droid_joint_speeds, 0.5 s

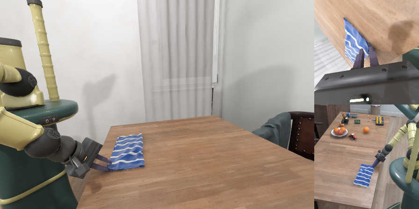R joints 44 75 43 128 19 1 -38, 417 114 26, 5 71 -71, -5 -71 -71, 16. Torso joints 680. Camera 847 -145 339, -57 80 -21, 82 57 -5

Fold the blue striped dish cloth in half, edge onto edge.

[0.05, -0.09, 0.00, 0.03, 0.00, 0.08, 0.01, 0.86, 0.000]
